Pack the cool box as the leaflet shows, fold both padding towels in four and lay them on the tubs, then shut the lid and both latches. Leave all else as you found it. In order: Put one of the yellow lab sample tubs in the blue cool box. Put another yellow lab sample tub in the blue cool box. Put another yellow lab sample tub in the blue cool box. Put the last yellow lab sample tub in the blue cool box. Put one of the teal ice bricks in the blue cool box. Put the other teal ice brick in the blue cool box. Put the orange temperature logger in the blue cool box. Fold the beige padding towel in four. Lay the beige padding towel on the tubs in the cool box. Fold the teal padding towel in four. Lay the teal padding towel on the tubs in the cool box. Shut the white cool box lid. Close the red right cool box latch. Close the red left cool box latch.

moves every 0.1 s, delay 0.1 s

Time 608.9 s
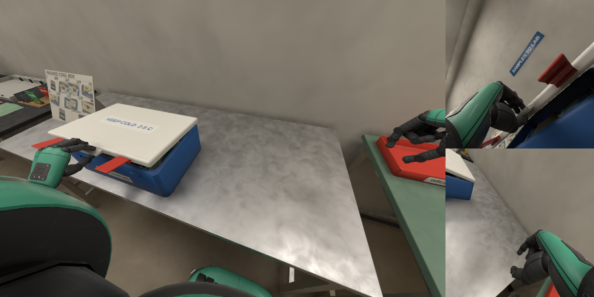C545 R601563311488598514474483595014t515526625i515568626m507543574r490540566l478539560e620560208 L395579330499547588484587454008t516468625i521445625m504445624r488445621l472447609e432593207 E520540

L499511497e503500499
L499510497501500499500t498487496i500506498e502500499
L499506498e501499499
L500503498e499498498
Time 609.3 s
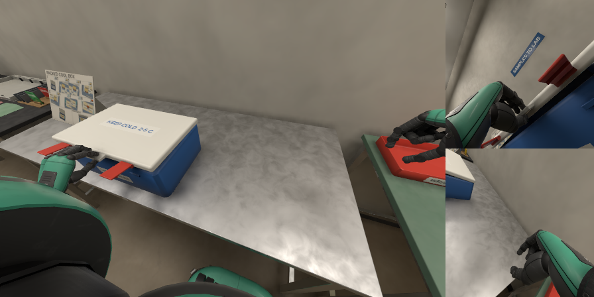C545 R601563311487598514474483595014t515526625i515568626m507543574r490540566l478539560e620560208 L395584329500544590485589457008t516468625i521445626m504445624r488445621l472447609e434593207 E520540

hold
hold
hold
L500499499
L500501499e496497497
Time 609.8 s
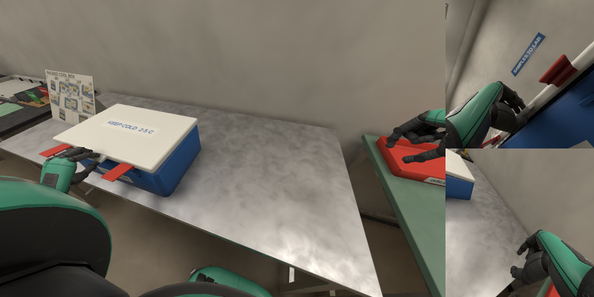C545 R601563311487598514474483595014t515526625i515568626m507543574r490540566l478539560e620560208 L395585329500543590485589457008t516468625i522445626m504445624r488445621l472447609e434593207 E520540

L500503499e495496496
L500504499e495496496
L500503499e495496496
L500503500e494496496
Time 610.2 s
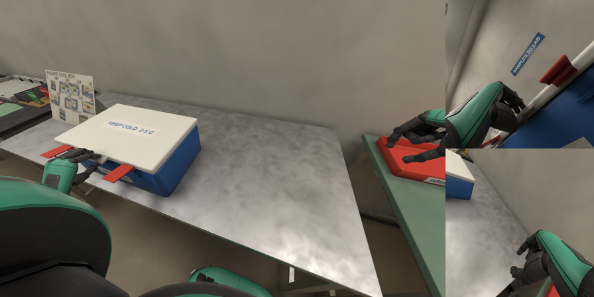C544 R601562311487598514474483595014t515526625i515568626m507543574r490540566l478539560e620560208 L395586329500544590485589457009t516468625i522445626m504445624r488445621l472447609e433593206 E520540

L500503500e494496497
L500503500e495496497
L500504500499500501500e495496497
L500499500500500500500
